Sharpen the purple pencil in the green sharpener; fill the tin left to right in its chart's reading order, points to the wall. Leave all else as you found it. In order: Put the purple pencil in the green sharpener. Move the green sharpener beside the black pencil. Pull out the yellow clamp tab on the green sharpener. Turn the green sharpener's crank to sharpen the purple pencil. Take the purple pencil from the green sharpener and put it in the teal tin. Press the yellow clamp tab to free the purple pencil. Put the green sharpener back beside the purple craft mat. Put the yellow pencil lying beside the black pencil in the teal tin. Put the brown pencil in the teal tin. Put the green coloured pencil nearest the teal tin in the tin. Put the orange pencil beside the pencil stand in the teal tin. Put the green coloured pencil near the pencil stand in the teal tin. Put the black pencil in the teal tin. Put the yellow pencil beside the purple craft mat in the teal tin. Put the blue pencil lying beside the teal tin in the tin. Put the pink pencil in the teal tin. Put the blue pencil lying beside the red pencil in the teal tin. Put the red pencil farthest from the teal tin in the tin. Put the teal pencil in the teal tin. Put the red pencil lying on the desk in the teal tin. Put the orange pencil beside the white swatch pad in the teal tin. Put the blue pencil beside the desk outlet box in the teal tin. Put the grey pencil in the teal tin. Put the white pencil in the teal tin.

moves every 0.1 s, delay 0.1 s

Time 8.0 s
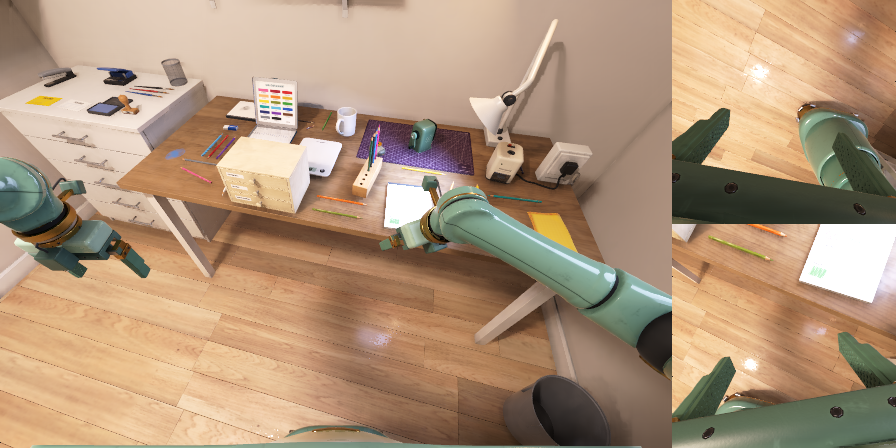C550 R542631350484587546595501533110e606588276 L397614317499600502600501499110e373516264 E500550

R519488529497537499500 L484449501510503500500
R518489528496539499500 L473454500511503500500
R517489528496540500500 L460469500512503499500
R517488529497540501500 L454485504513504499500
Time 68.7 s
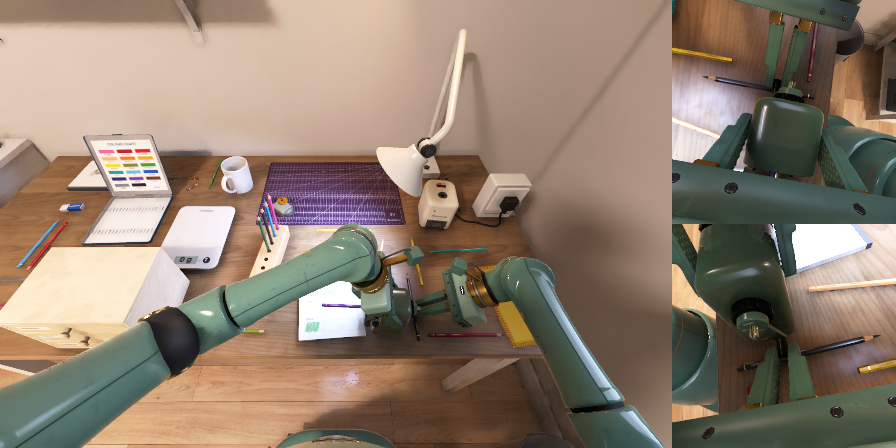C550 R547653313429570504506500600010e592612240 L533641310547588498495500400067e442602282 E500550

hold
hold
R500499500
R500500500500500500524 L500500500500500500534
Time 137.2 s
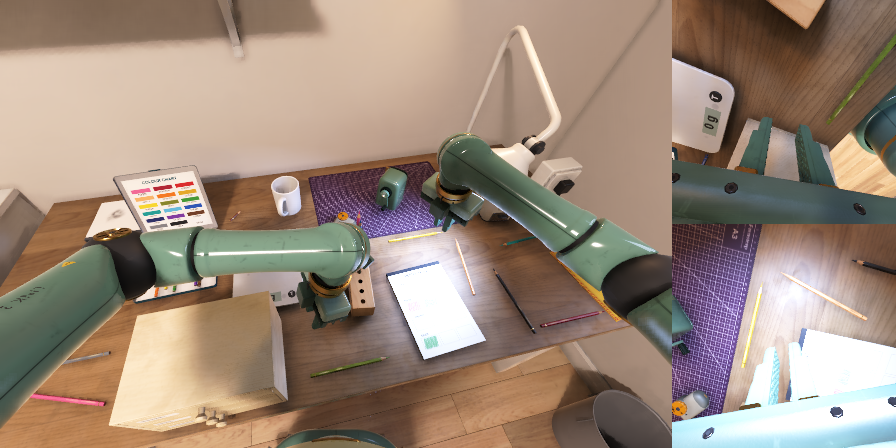C550 R563627355517598514563500422012e598580289 L492639301477597492535501406027e432581299 E500550

L523518464499508500500
L513523479
L505516490500501499500
L501505497
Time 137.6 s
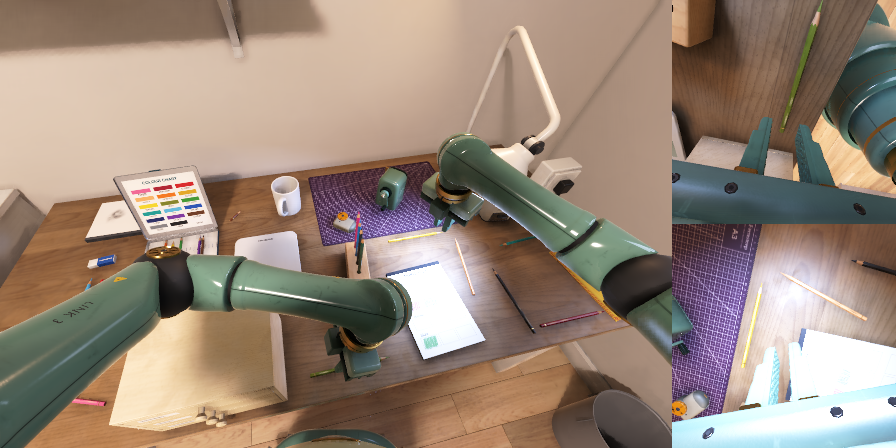C550 R563627355517598514563500422012e598580289 L502646285475597495522500402027e444587296 E500550

hold
hold
hold
hold
L498511500
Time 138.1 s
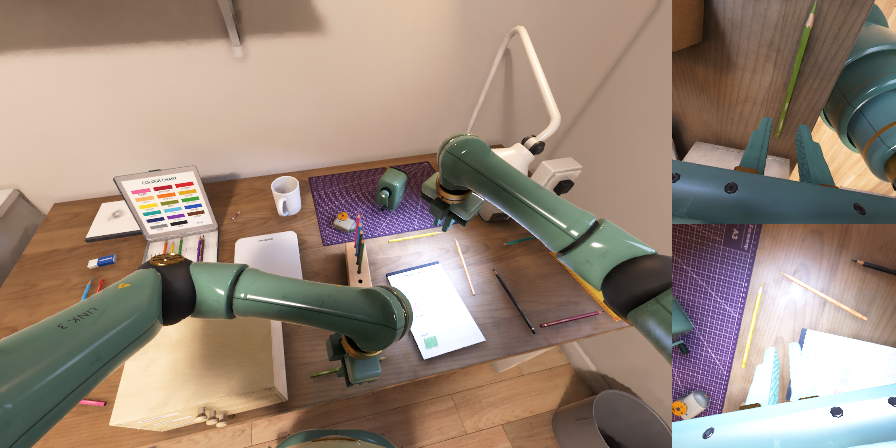C550 R563627355517598514563500422012e598580289 L503647284476597496521501402027e444588295 E500550

L496522500
L496524499e497517486
L498520499500501500500e499515487
L499513499
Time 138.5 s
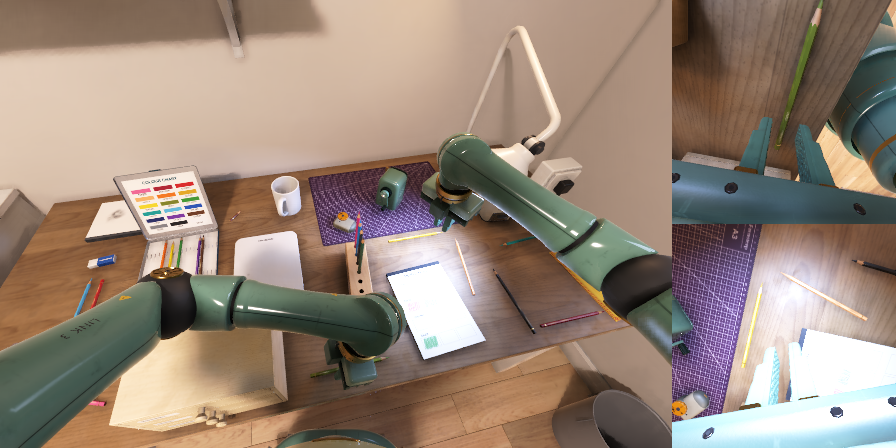C550 R563627355517598514563500422012e598580289 L501655284476597495522501402027e443593291 E500550

L500506499500500500500
hold
hold
L500500500500500500474
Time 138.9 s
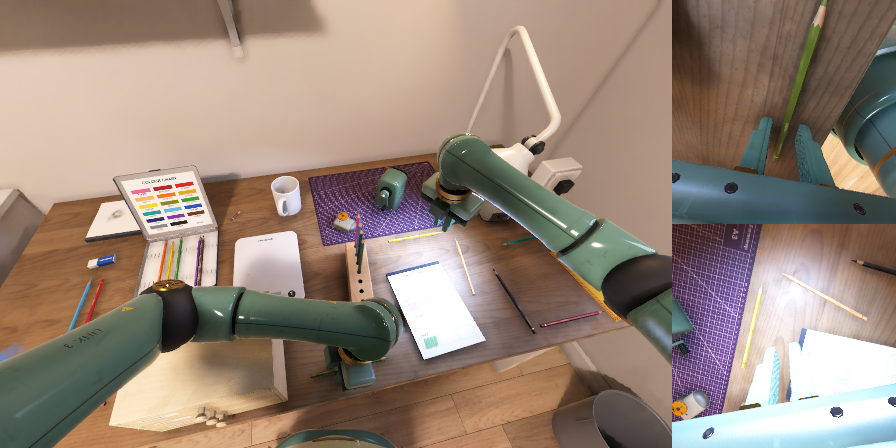C550 R563627355517598514563500422012e598580289 L501658284476597495521500402027e443595289 E500550

hold
hold
hold
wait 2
L500480499500499500500
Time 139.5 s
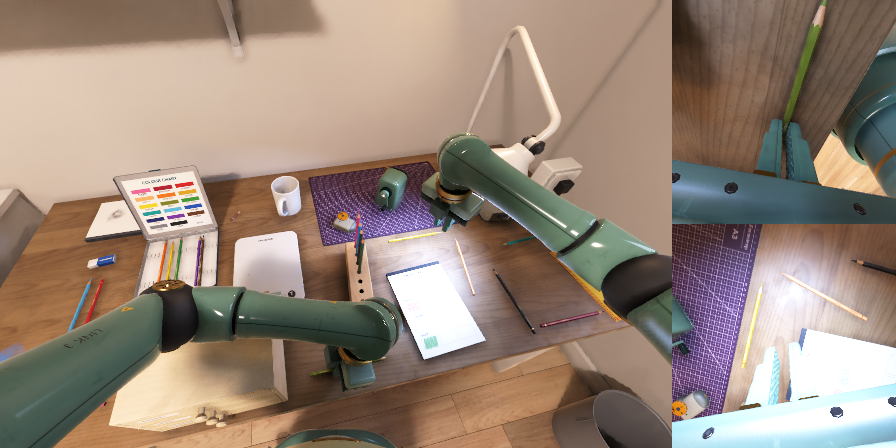C550 R563627355517598514563500422012e598580289 L501658284476597495521500402007e443595289 E500550

L500459498500497500500
L500445499500493500500
L499438500500490501500
L497435501499489501500e500448530
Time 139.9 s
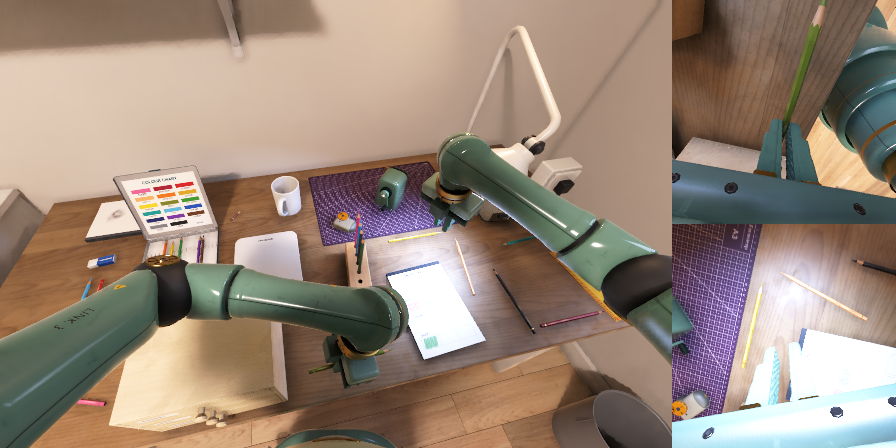C550 R563627355517598514563500422012e598580289 L502644284477597495526501404007e442586296 E500550

L493435502499487501500e495447525
L484437507499486501500e484445520
L474442512499485501500e471446514
L463454518499483501500e457457506
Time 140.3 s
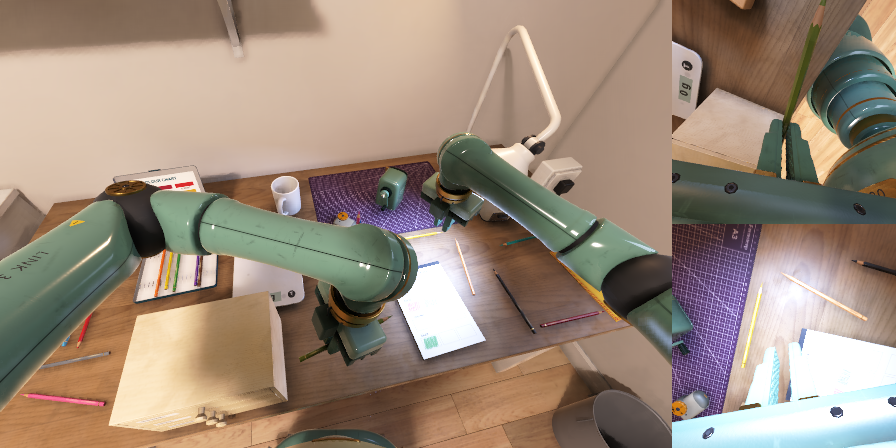C550 R563627355517598514563500422012e598580289 L498616286478597490544501410007e439563308 E500550

L453467524500482501500e446469497
L447481527500482500500e439480488
L444491527500482500500e439490480
L442497528499481501500e443497475
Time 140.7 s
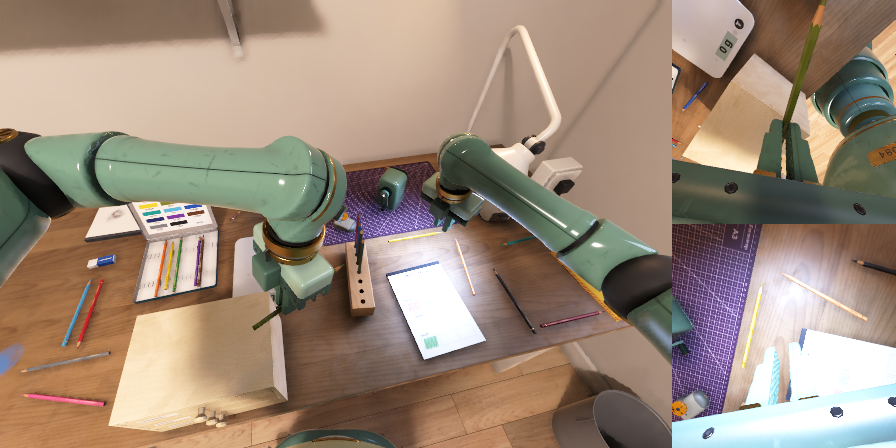C550 R563627355517598514563500422012e598580289 L479601295482597485566500425007e416549306 E500550

L442499529500481501500e447498471
L443500530500481501500e456499471
L443500531500481501500
L443501531500481501500
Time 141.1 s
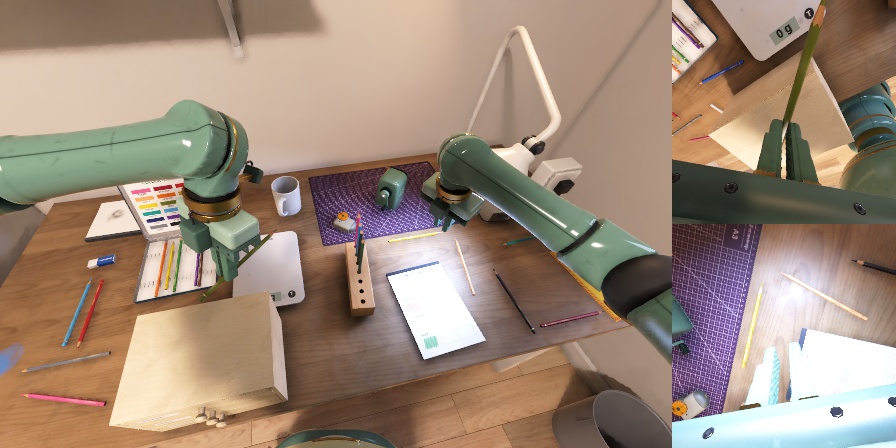C550 R563627355517598514563500422012e598580289 L455600308487597479584500446007e393548295 E500550

L442501531501481501500
L442500531501481501500
L442501531501481501500
L443505531501482501500
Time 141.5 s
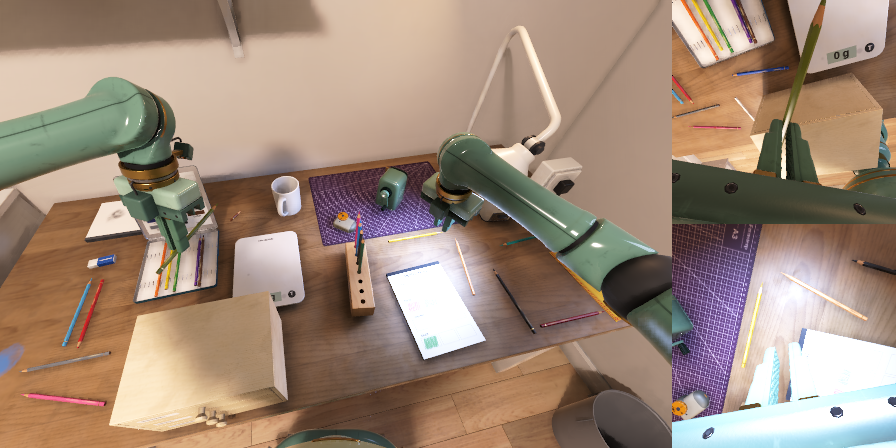C550 R563627355517598514563500422012e598580289 L431601322493597476596500472007e382547284 E500550

L445513530501483500500
L449525527501484500500
L454537523501485501500
L467549517501486501500
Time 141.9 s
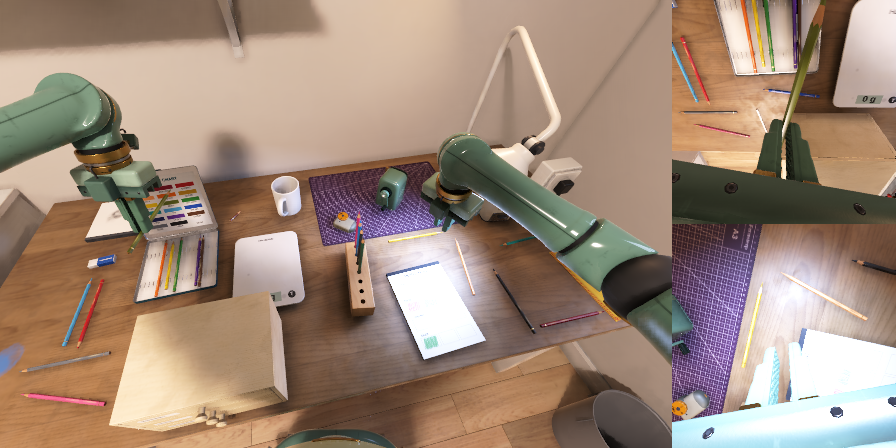C550 R563627355517598514563500422012e598580289 L407607335500597474600499498007e380550281 E500550

L479558511501487501500
L489561506501488501500
L495561502501490501500
L498553500502494501500
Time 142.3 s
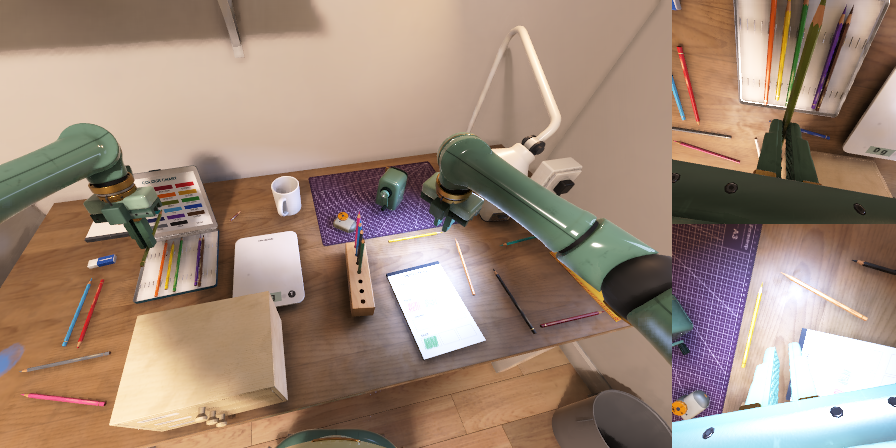C550 R563627355517598514563500422012e598580289 L397631341505596474598500518007e385561284 E500550

L498541499502497501500
L499523499
hold
hold
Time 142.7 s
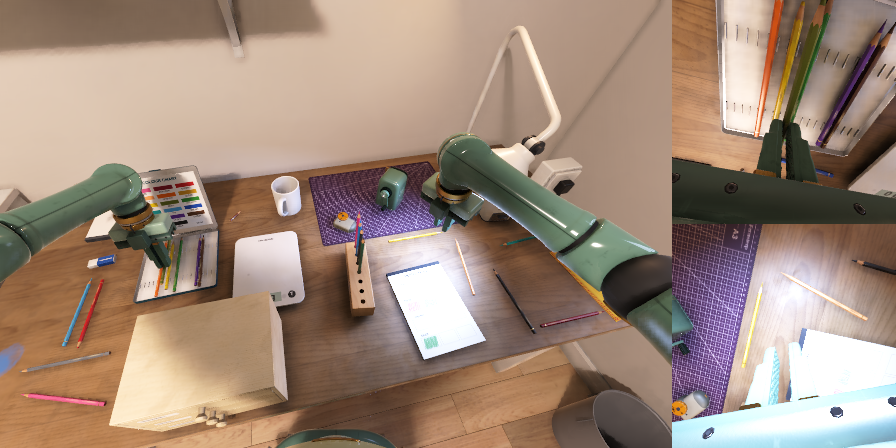C550 R563627355517598514563500422012e598580289 L396648341506597476597500524007e391570286 E500550

hold
L500507500
L501515500
L501516500
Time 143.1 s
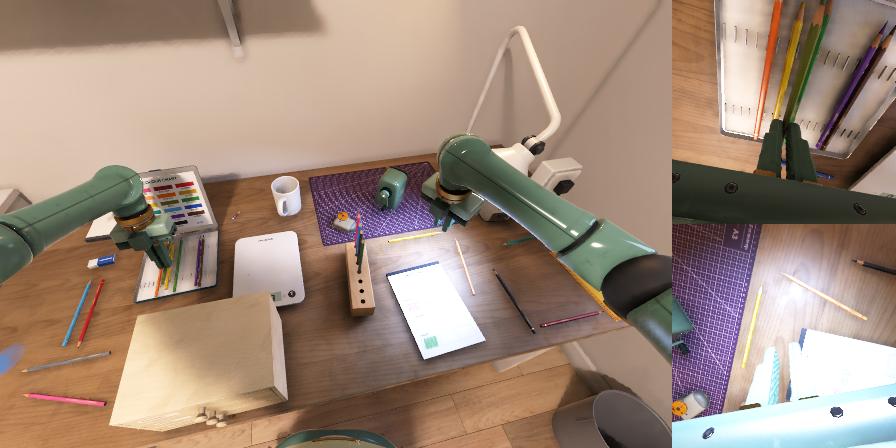C550 R563627355517598514563500422012e598580289 L396650341506597476597500524007e391570286 E500550

L501514500
L500509499
L501504499500500500515
L500500500500500500506
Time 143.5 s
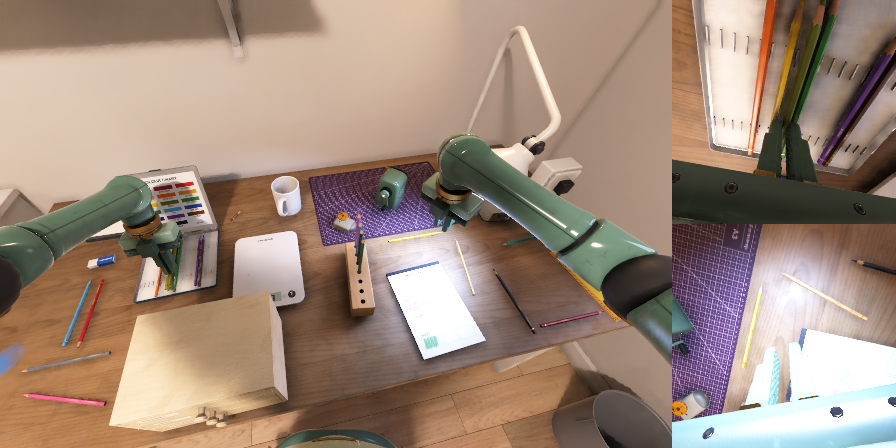C550 R563627355517598514563500422012e598580289 L397656341506597476597500524007e395573287 E500550

L500500500
hold
hold
hold
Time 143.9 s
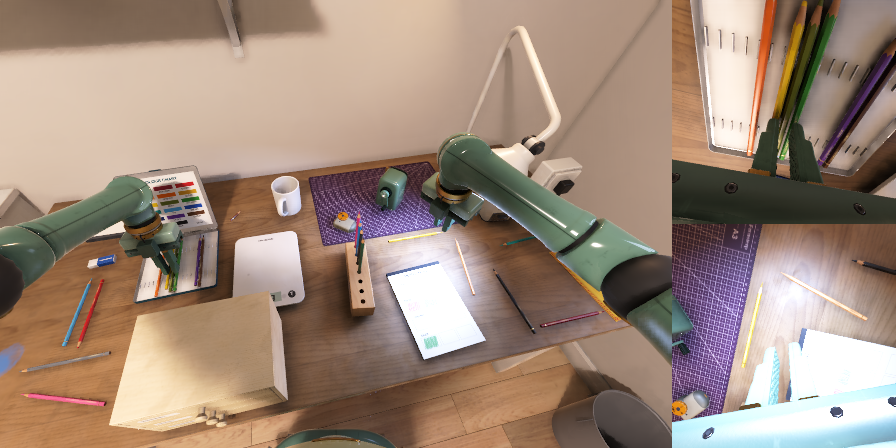C550 R563627355517598514563500422012e598580289 L397656341506597476597500524013e395574287 E500550

hold
R490508486499495501500
R482516472499489502500
R487523461498483502500
R500526455497478502514
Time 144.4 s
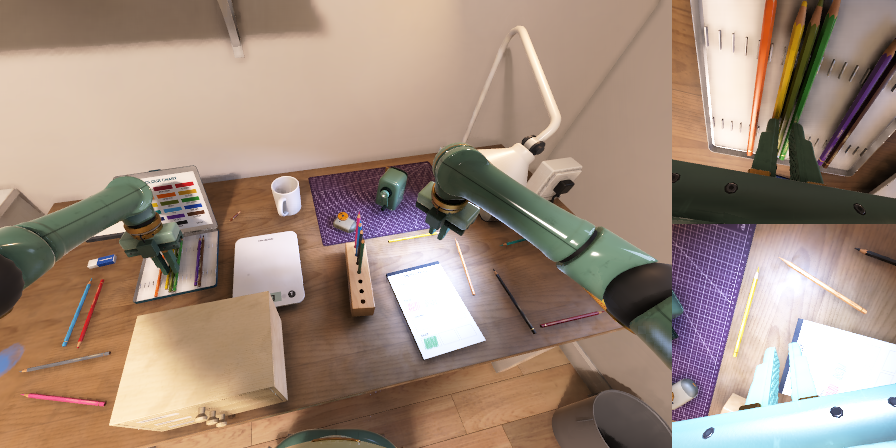C550 R559630349515598514569500428012e599582286 L397656341506597476597500524013e395574287 E500550

R520521457495475503500
R539513464494472503500
R550508472494470502500
R555504479494471502500
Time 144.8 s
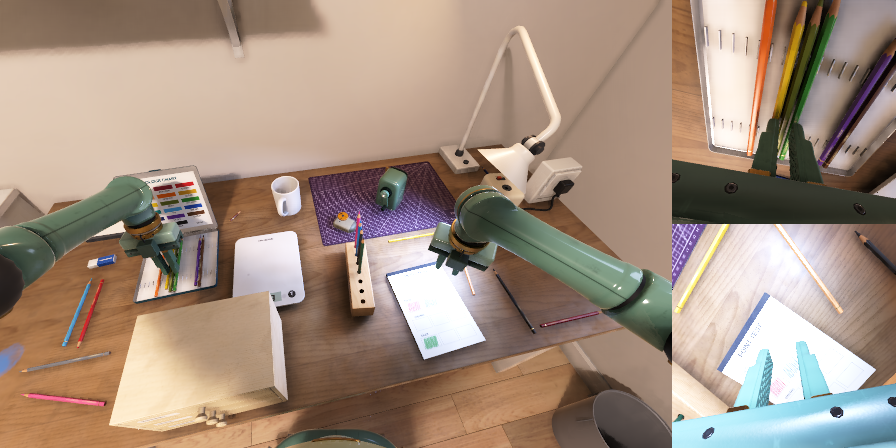C550 R566639331506599512591500458026e613584272 L397656341506597476597500524013e395574287 E500550

R558502483494472501500
R558502485495473500500
R556504486495477500500
R551508488496481500500
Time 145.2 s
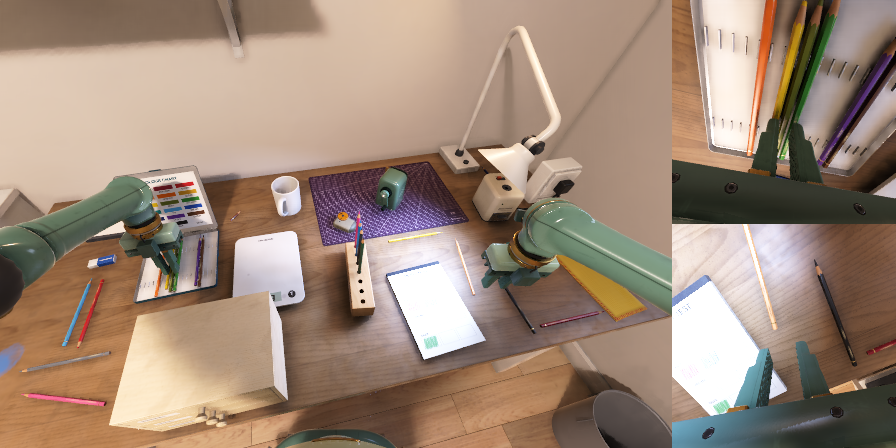C550 R591641323500600505600500500026e627575258 L397656341506597476597500524013e395574287 E500550

R537515491498488499500
R523519494499494499500
R511513497
hold
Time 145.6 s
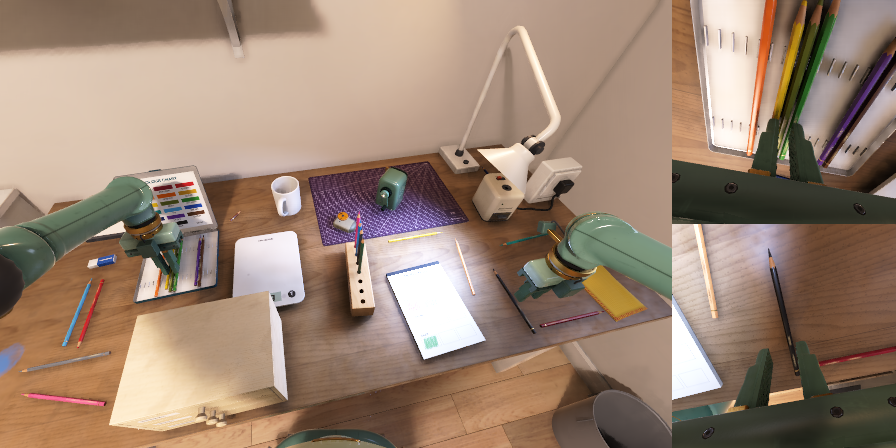C550 R608647319500600501598500520026e630572253 L397656341506597476597500524013e395574288 E500550

hold
hold
R499511499500501500500
R499522497
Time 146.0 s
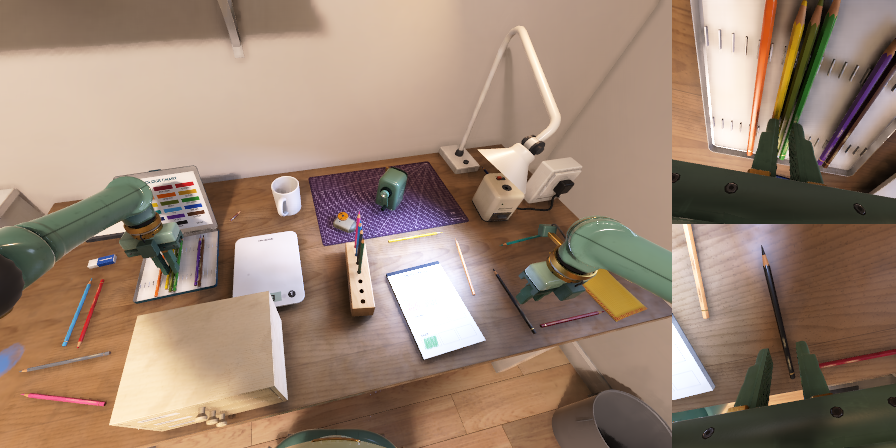C550 R608648318500600501598499520026e630572253 L397656341506597476597500524013e395574287 E500550

R500524497500501500500
R500520498
R500512499
R500505500
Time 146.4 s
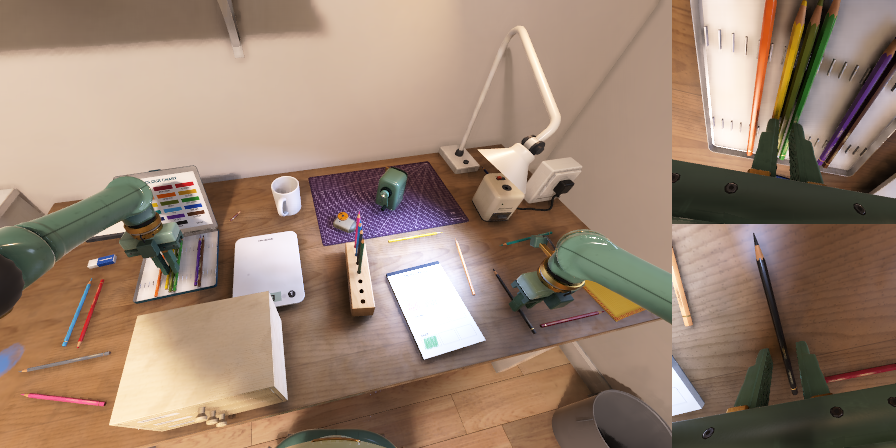C550 R608658317500600501598500518026e628577253 L397656341506597476597500524013e395574287 E500550

hold
hold
R500499499500500500474
hold
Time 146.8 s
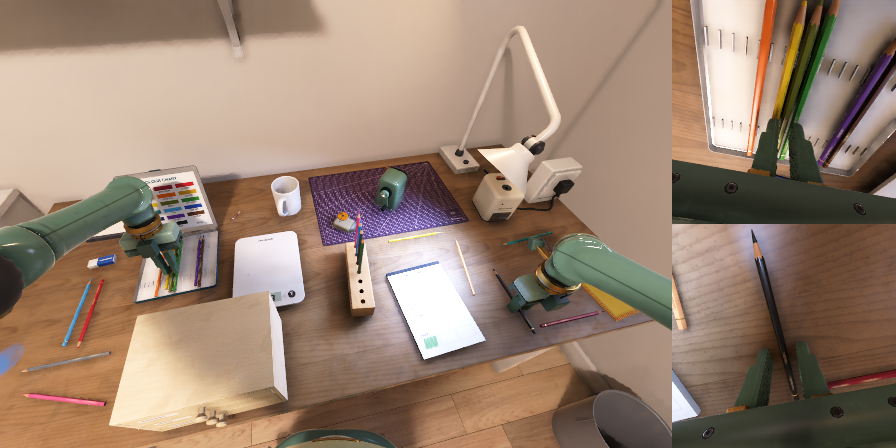C550 R608659318500600501598500518026e627577253 L397656341506597476597500524013e395574287 E500550

hold
R500500500
hold
hold
R498481500500501500500 L501488499
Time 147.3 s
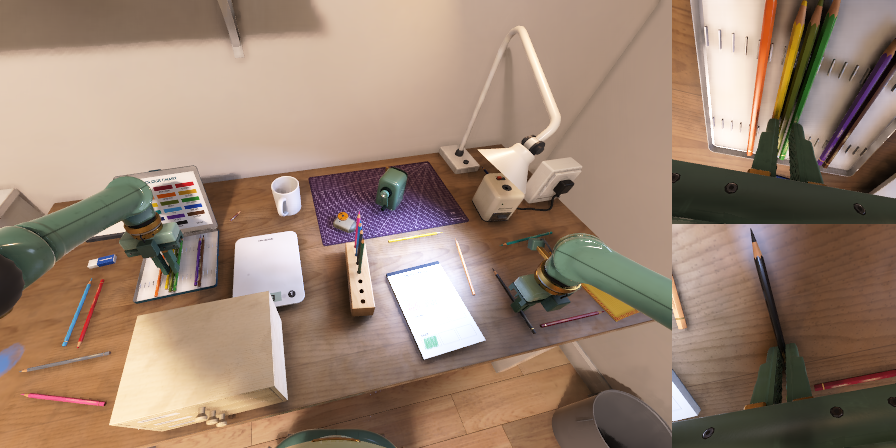C550 R608659317500600501598500518006e627577253 L397656341506597476597500524013e395574287 E500550

R493464501500502500500 L501477499
R477460500500504500500 L500473500
R460466497499506500500 L500476500
R449479498499507500500 L500485500
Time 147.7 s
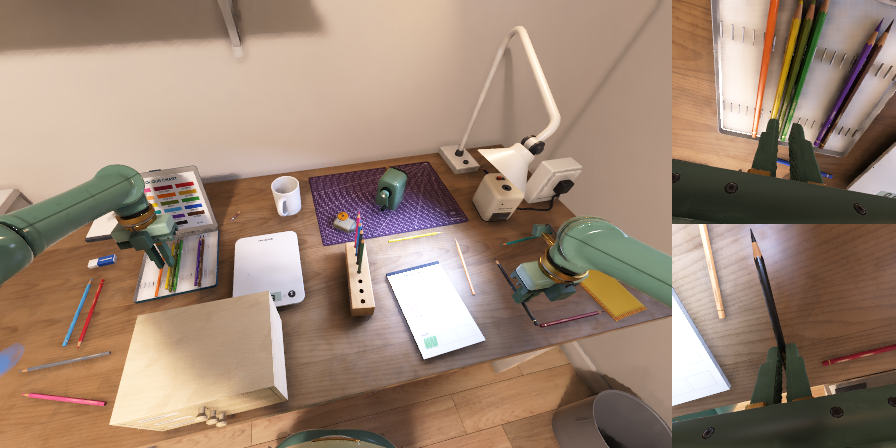C550 R601646318501600502599499514006e630572253 L397647341505597476597500524013e391570286 E500550

R444488500500508501500
R446485507500510500500
R451475516500510500500 L500499500
R458466524500510501500
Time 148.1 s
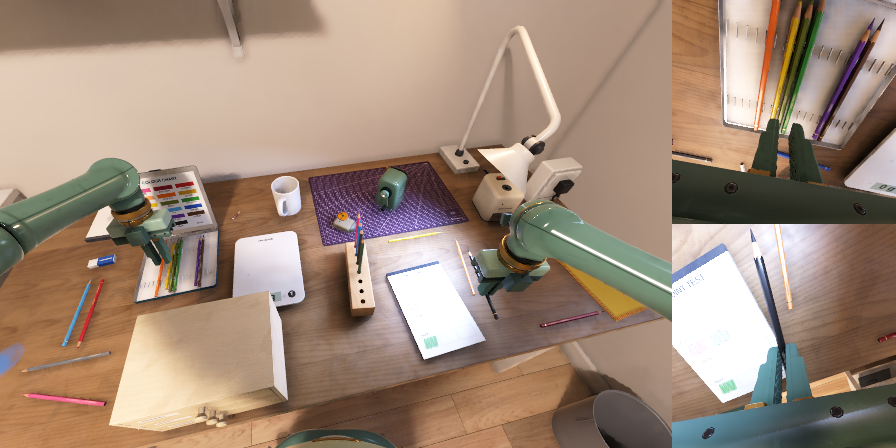C550 R578638320501600501600499500006e625576261 L397645341506597476597500524013e389568285 E500550

R465460529500511501500
R473458531499510500500
R479456532500509500500
R482455533500509500500e479480534
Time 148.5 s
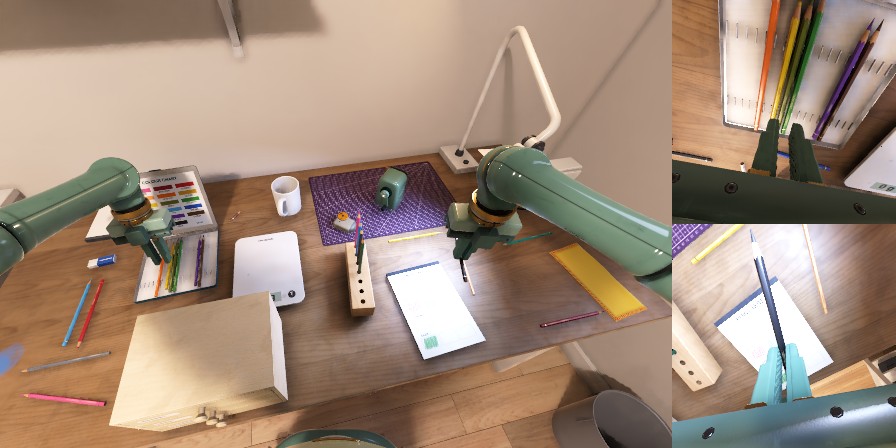C550 R564621333501600501599499485006e615574278 L397644341506597476597500524013e389568285 E500550

R483456532500508500500
R485461530501506500500
R487467525501504500500
R493481514
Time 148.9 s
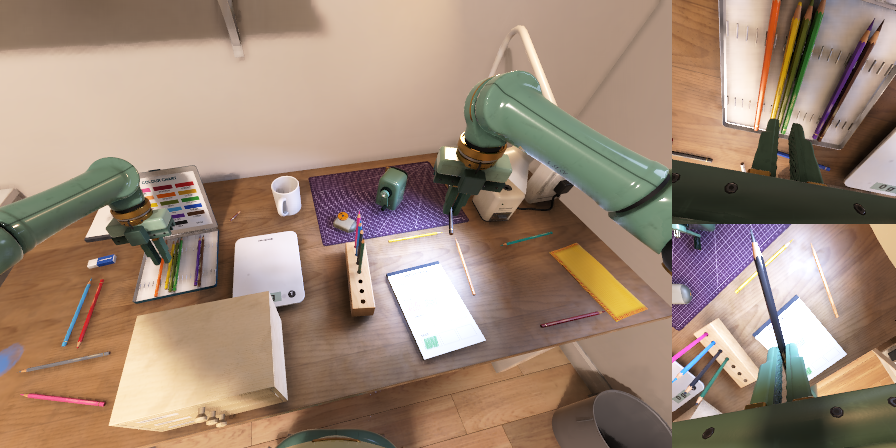C550 R557602346501600501597499475006e606564292 L397644341506597476597500524013e389568285 E500550

R498494504
hold
hold
hold
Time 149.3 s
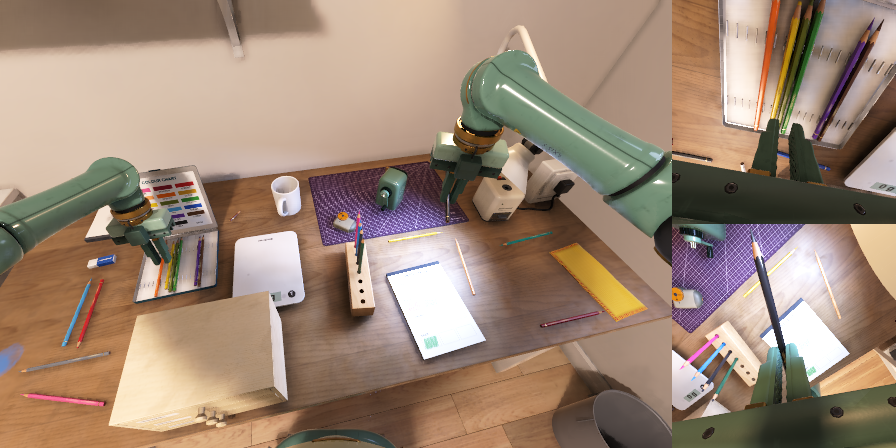C550 R556600349501600501596500474006e603560295 L397644341506597476597500524013e389568285 E500550

hold
B500503503
B500510513
B499520527
B498531541
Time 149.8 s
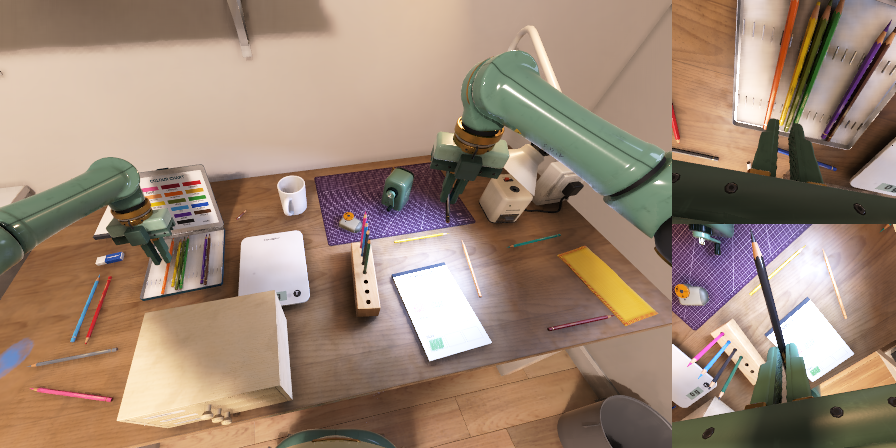C550 R555600349500600501597500474006e604560294 L397644341505597476597501524013e390568286 E500550

R496498499 B498540553
B497546562
B496550568
B496552570
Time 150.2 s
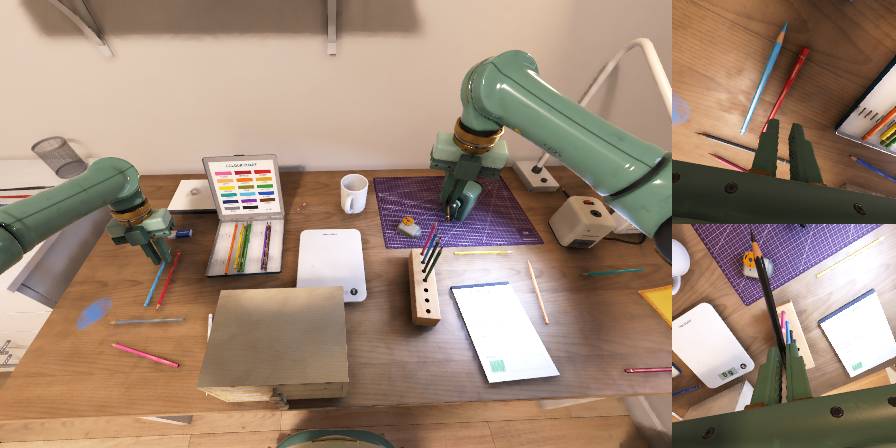C550 R556600349501600501597500474006e608560292 L397644341506597476597501524013e394568288 E500550

B496552570
B497549566
B498544558
B498535547
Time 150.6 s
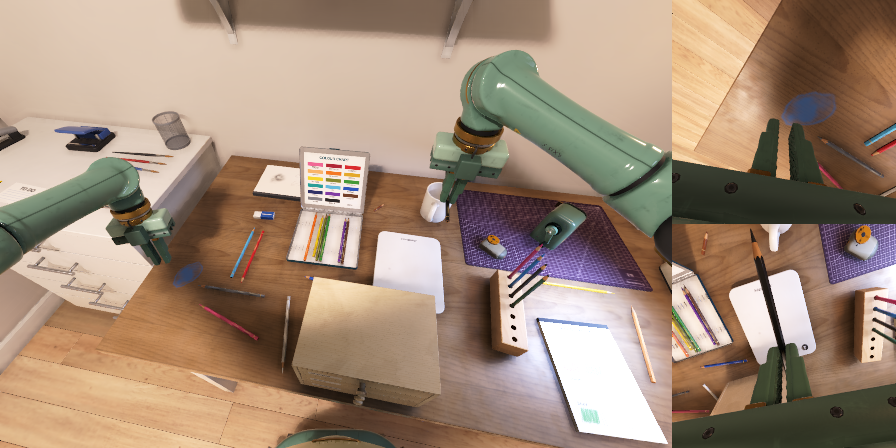C550 R556599349501600501596499474006e608560293 L397645341506597476597500524013e394568287 E500550

B499526535
B500516521
hold
hold
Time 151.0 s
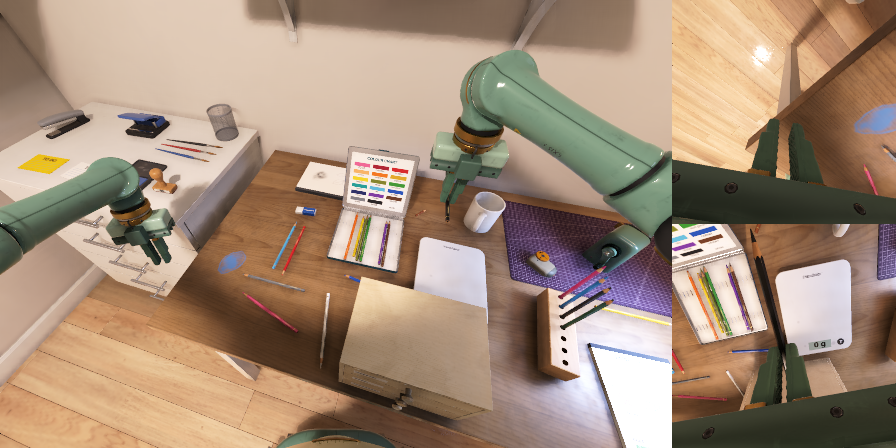C550 R556599349501600501596499474006e604560295 L398645341506597476597500524013e391568285 E500550

hold
hold
hold
hold
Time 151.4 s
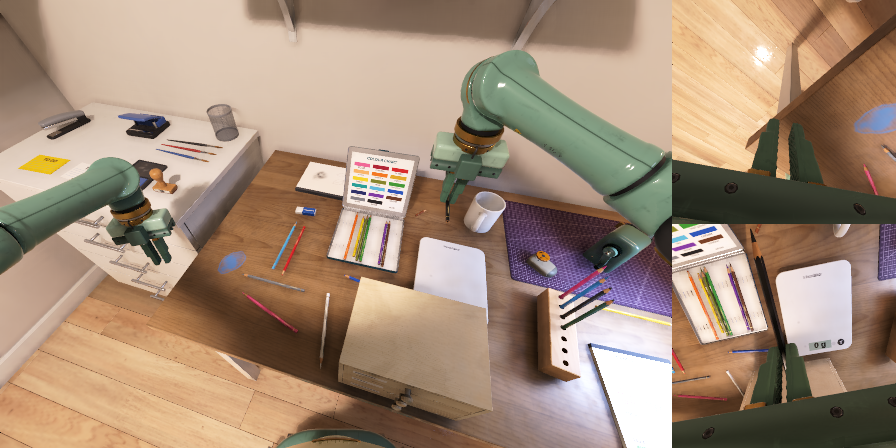C550 R556599349501600501596500474006e603560295 L397644341506597476597500524013e389568285 E500550

hold
E494500
E474500
E446500
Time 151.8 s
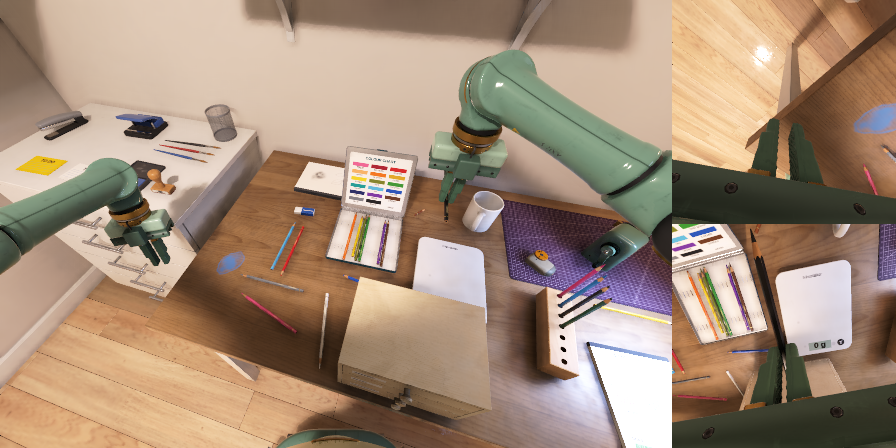C550 R554599350501600501597500475006e602560297 L396644340506597476597500526013e389568284 E499550

E424500
E421500
E441500
hold
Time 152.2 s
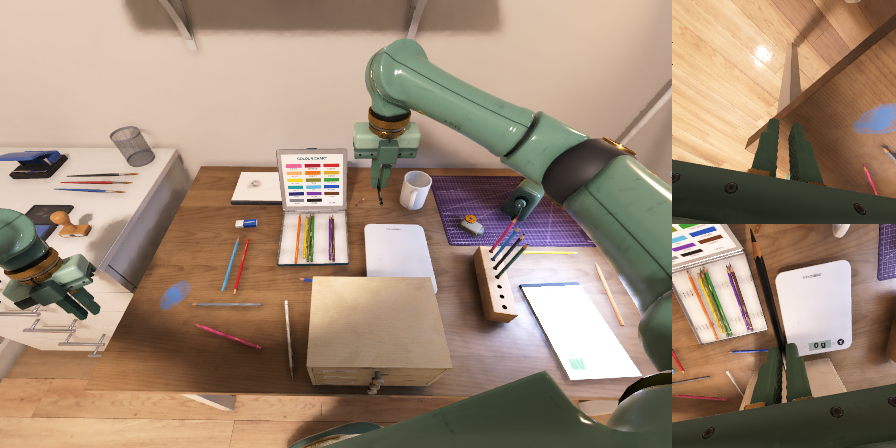C550 R517599360500600501600500505006e579560324 L369644304513597479585500553013e379568248 E482550

hold
hold
hold
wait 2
R494515500
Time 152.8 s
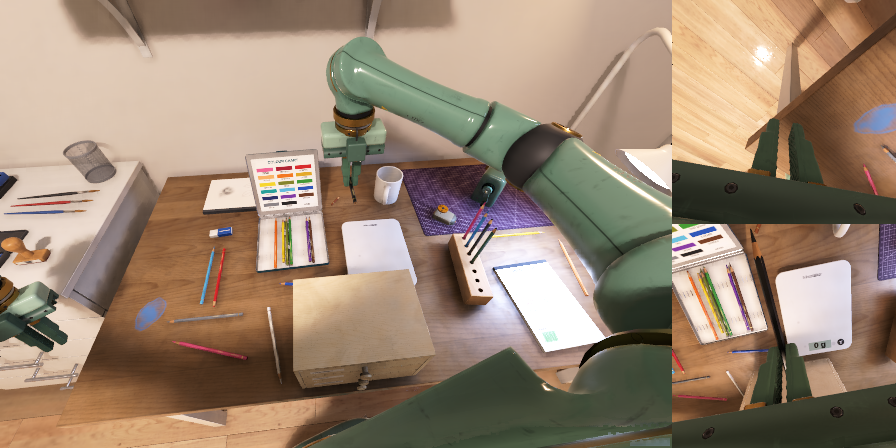C550 R508599361500600501599500512006e572560329 L364644294514597480581500559013e378568239 E478550

R487531500
R481543501
R478550503
R478553504
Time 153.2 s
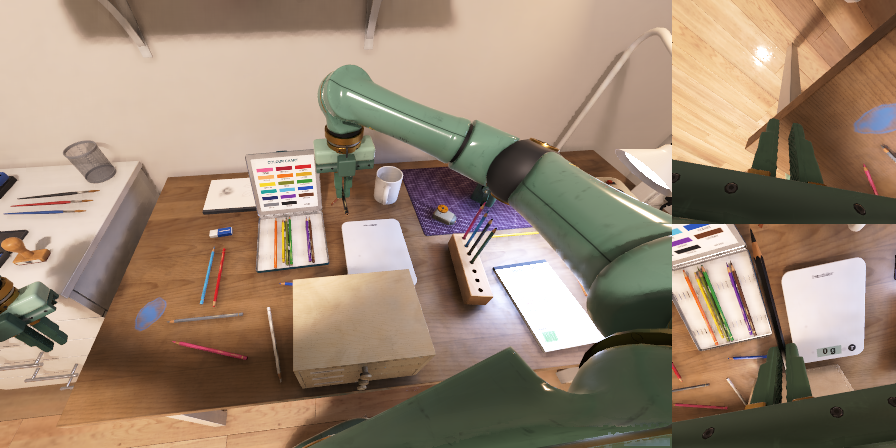C550 R503611361501600501599499512006e567567328 L364644294514597480581500559013e378568239 E478550

R479553504
R480552503
R482550502
R487542501
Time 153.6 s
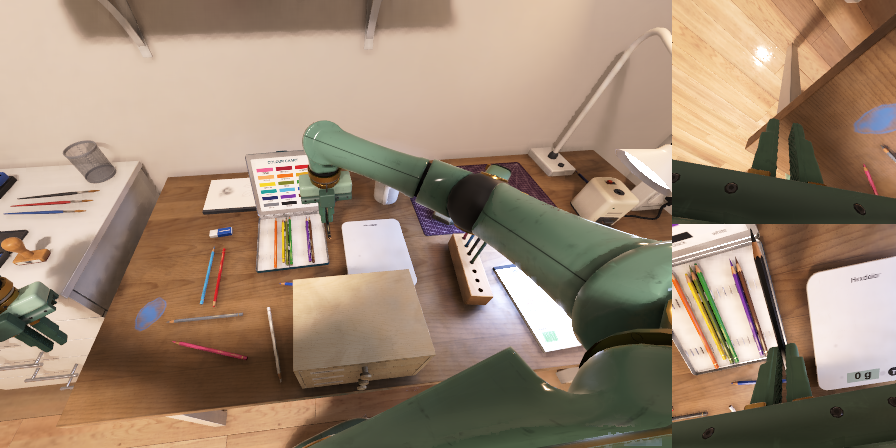C550 R493634363501600500599499512006e554578324 L364644294514597480581500559013e378568239 E478550

R493533500
R497519500
hold
R500500499
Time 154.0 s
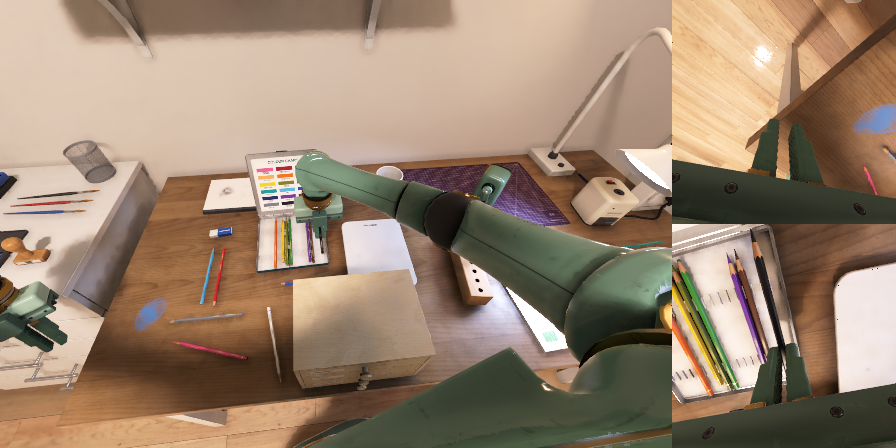C550 R490649364501600501599499512006e547583320 L364644294514597480581500559013e378568239 E478550

hold
R500501499
R499507500
R497514500
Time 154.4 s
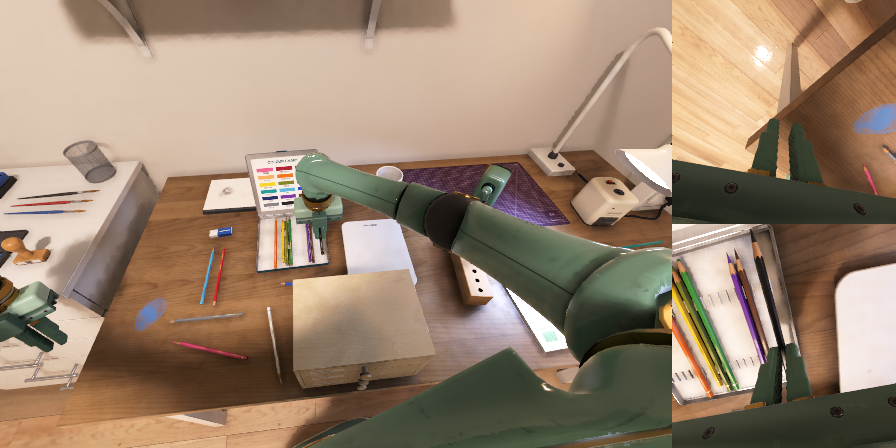C550 R490649364500600501599500512006e547583320 L364644294514597480581500559013e378568239 E478550

R497516500
R499513500
R500508500
R500504500500500500515
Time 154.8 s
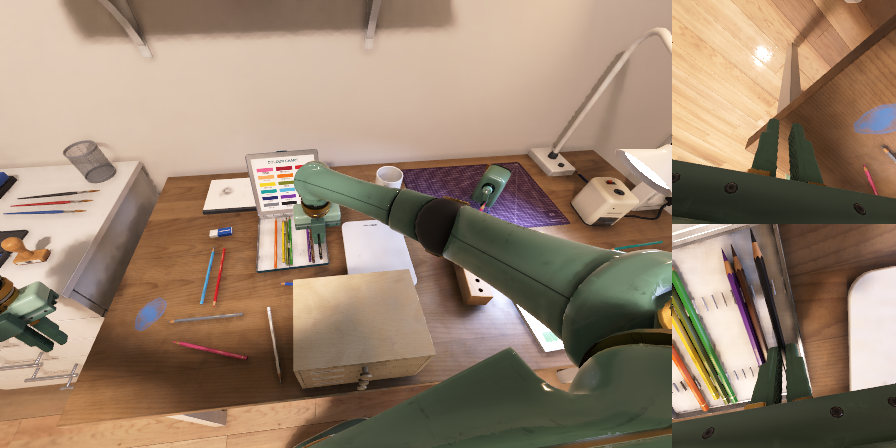C550 R489655364500600501599499512006e544584319 L364644294514597480581500559013e378568239 E478550

R500501499500499500506
hold
hold
hold
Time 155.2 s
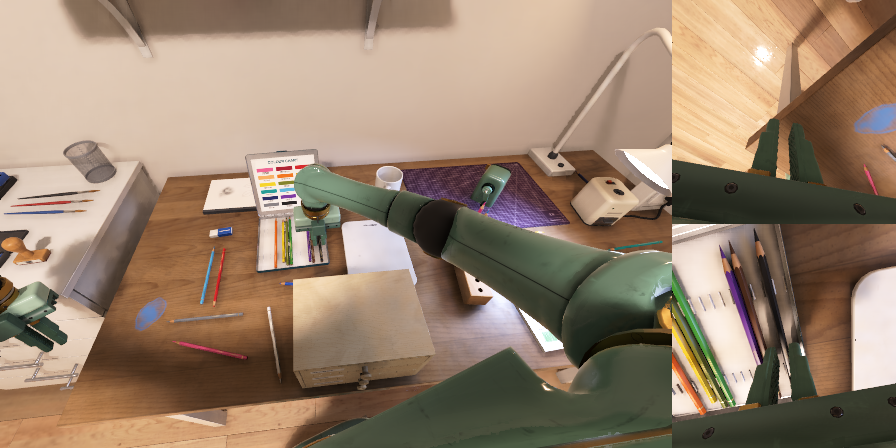C550 R489657364500600501599500513012e543585318 L364644294514597480581500559013e378568239 E478550

hold
R500499500
hold
R500489500
R501469500500499500500
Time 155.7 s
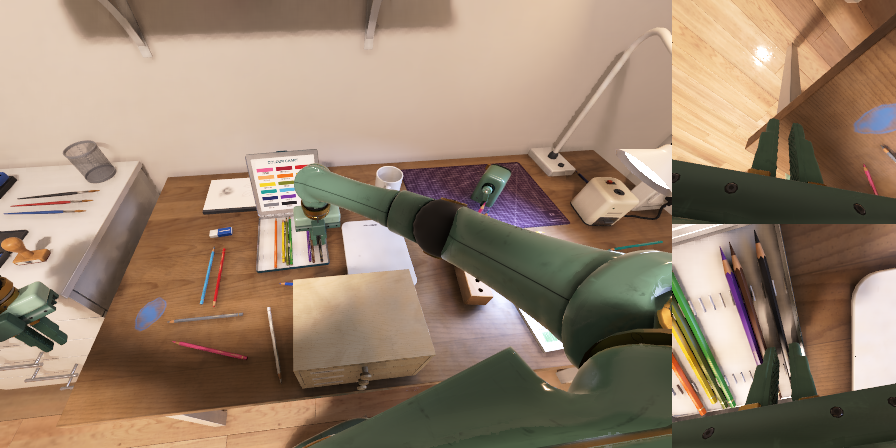C550 R488656364500600501599500513012e543585318 L364644294514597480581500559013e378568239 E478550

R501452501499496500500
R500443501499493500500
R502439500498491500506
R506438499498489499500
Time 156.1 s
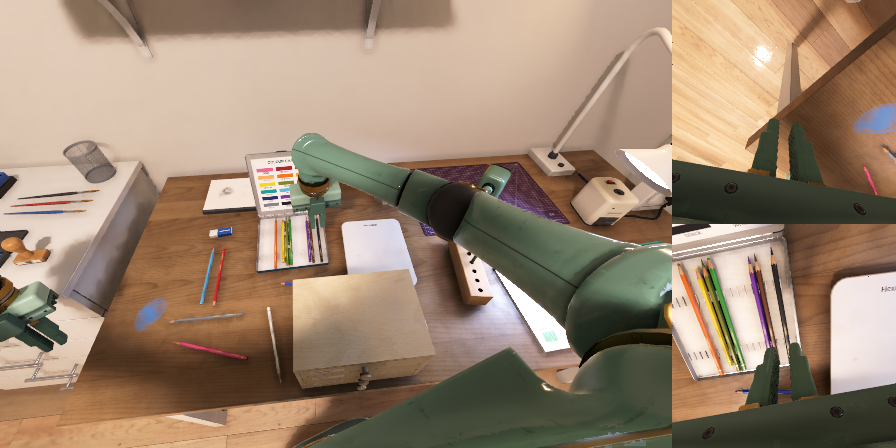C550 R489635364500600501598500521013e548580322 L364644294514597480581500559013e378568239 E478550

R513440499498488499500
R524443500497487499500
R538451502497486498500
R550461503497486498500
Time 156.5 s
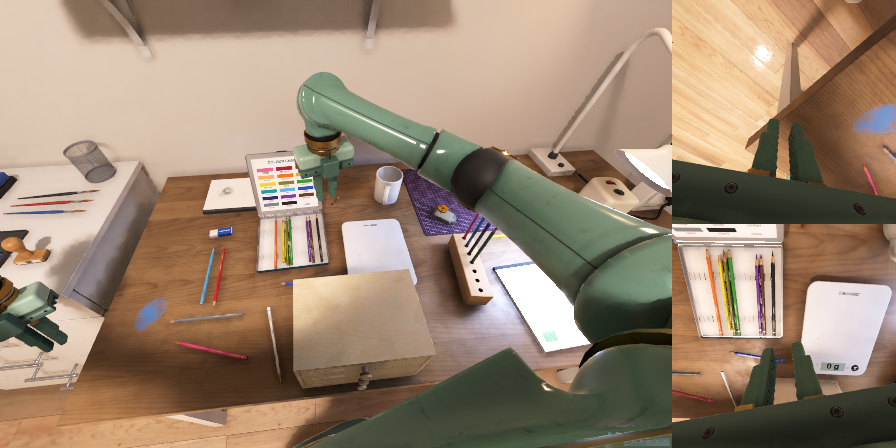C550 R497610364501600498592500538018e556569328 L364644294515597480581500559013e378568239 E478550

R557474503496485498500
R560486503496484498500e543493494
R562494503497484498500e543499490
R565498502497483498500e545496487
